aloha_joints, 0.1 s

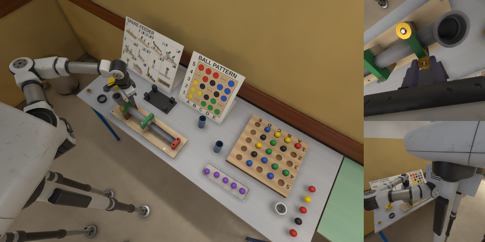R joints -61 91 95 129 93 86 142, 612 -22 899, 0 0 -100, 51 86 0, 24. Torso joints 670. Base. Camera 176 -497 1770, 42 18 -89, 37 -93 -1
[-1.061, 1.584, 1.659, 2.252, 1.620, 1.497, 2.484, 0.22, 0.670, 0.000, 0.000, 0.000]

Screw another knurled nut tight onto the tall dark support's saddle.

[-1.060, 1.592, 1.662, 2.259, 1.617, 1.489, 2.695, 0.00, 0.669, 0.000, 0.000, 0.000]
